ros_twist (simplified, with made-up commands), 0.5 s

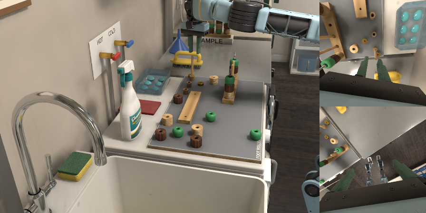R 429 -56 1173, 0 0 -100, 0 -100 0, 110. L 638 229 1007, -1 -1 -100, 100 4 -1, 26. Base. Camera -92 1441 1509, 53 -69 -48, -80 -59 -3

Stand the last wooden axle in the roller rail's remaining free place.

right_twist: {linear: {x: 0.000, y: 0.000, z: 0.000}, angular: {x: 0.00, y: 0.00, z: 0.00}}
right_gripper: {position: 0.110}
left_twist: {linear: {x: 0.019, y: -0.002, z: -0.003}, angular: {x: 0.00, y: 0.00, z: 0.03}}
left_gripper: {position: 0.026}
cmd_vel: {linear: {x: 0.000, y: 0.000}, angular: {z: 0.000}}
